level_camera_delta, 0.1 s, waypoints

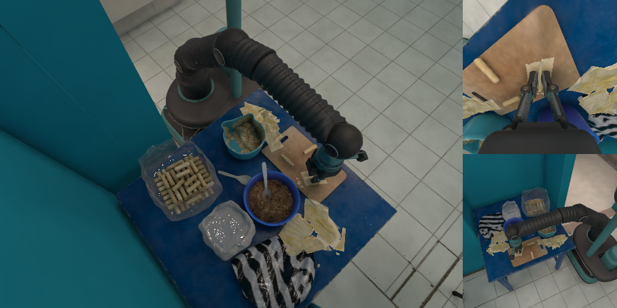R 225 740 252, 0 100 0, 18 0 -98, 10. Camera 764, -3 91 41, 100 4 0

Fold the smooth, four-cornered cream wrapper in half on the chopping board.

R500494500500500500540
